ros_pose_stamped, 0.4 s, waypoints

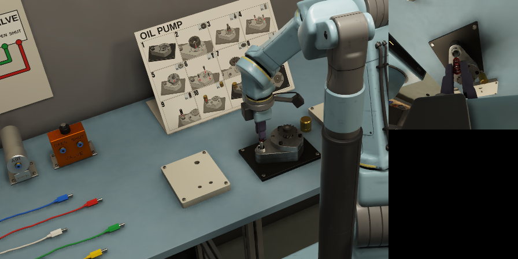R 434 46 105, 0 0 -100, 99 -17 0, 12. Camera -518 540 972, 75 -25 -61, -40 -91 -12
pose: {position: {x: 0.4335, y: 0.0464, z: 0.1055}, orientation: {x: 0.764, y: 0.645, z: 0.001, w: 0.003}}
gripper: {position: 0.0123}

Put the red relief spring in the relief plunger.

pose: {position: {x: 0.4345, y: 0.0459, z: 0.0912}, orientation: {x: 0.764, y: 0.645, z: -0.001, w: 0.003}}
gripper: {position: 0.0000}
